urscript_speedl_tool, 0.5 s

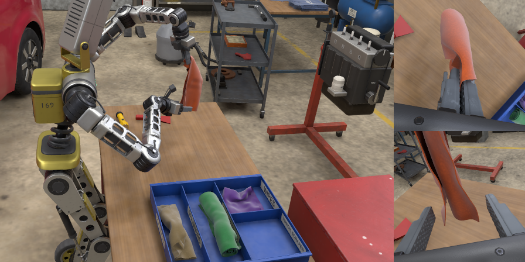R 5 909 1843, 61 34 72, 76 0 -65, 70. L 11 714 1895, 25 96 15, 68 -6 -73, 3. Base. Camera 1130, 4 49 87, 100 -7 0

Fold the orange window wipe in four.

speedl(in_tool([0.006, 0.005, 0.004, 0.22, 0.00, -0.07]), a=5) # right
rq_move(159) # right
speedl(in_tool([0.000, 0.000, 0.000, 0.00, 0.00, 0.00]), a=5) # left
rq_move(255) # left
set_base([0.000, 0.000, 0.000])
